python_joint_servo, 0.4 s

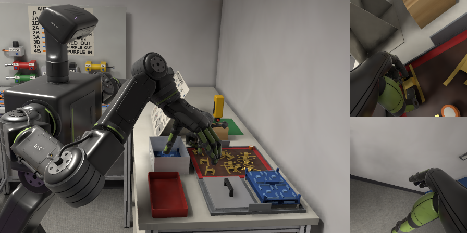R joints 91 42 -54 114 -110 109 -119, 462 -169 363, 0 0 -100, 100 0 0, 96, tips 15 -12 123, 21 106 124, 4 106 125, -13 107 122, -28 104 102. L joints 40 75 -61 80 48 -90 126, 350 633 6, -2 3 -100, 44 -90 -3, 14, tips 17 -26 107, 17 -67 108, 6 -43 75, -10 -40 66, -21 -40 59. Torso joints 469. Base. Camera 612 -1026 754, -21 92 -33, 97 24 5
right.servo_j([1.596, 0.734, -0.940, 1.995, -1.923, 1.906, -2.085])
right.gripper.move(0.096)
right.move_thumb(0.015, -0.012, 0.123)
right.move_index(0.021, 0.106, 0.124)
right.move_middle(0.004, 0.106, 0.125)
right.move_ring(-0.013, 0.107, 0.122)
right.move_little(-0.028, 0.104, 0.102)
left.servo_j([0.700, 1.311, -1.064, 1.398, 0.844, -1.576, 2.197])
left.gripper.move(0.014)
left.move_thumb(0.017, -0.026, 0.107)
left.move_index(0.017, -0.067, 0.108)
left.move_middle(0.006, -0.043, 0.075)
left.move_ring(-0.010, -0.040, 0.066)
left.move_little(-0.021, -0.040, 0.059)
torso.move(0.469)
base.move(0.000, 0.000, 0.000)

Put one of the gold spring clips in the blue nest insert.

right.servo_j([1.596, 0.734, -0.940, 1.996, -1.922, 1.906, -2.085])
left.servo_j([0.699, 1.312, -1.065, 1.398, 0.842, -1.571, 2.190])
left.gripper.move(0.006)
left.move_thumb(0.017, -0.031, 0.107)
left.move_index(0.018, -0.060, 0.108)
left.move_ring(-0.010, -0.040, 0.067)
